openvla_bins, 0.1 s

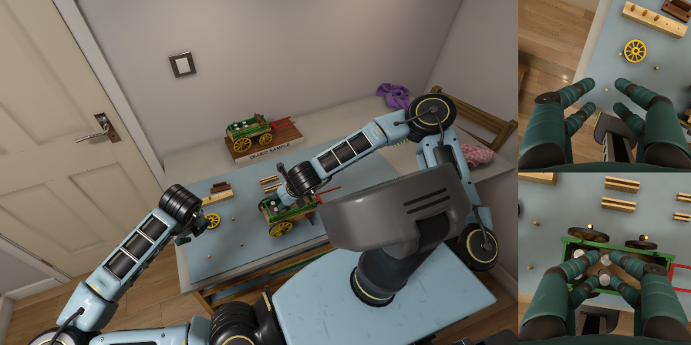R 87 89 853, -12 34 93, 87 -42 27, 9, tips 19 -13 131, 19 13 131, -19 13 132, -19 -13 131. L -196 165 745, -14 44 89, 77 -51 37, 23, tips 19 20 131, 19 -20 131, -19 -20 131, -19 20 131. Base. Camera 1629, -8 -67 -74

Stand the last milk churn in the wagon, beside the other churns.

128 127 127 128 128 128 22 128 128 128 128 128 128 128 128 128 128 128 128 128 128 128 128 128 128 54 128 128 128 128 128 128 128 128 128 128 128 128 128 128 128
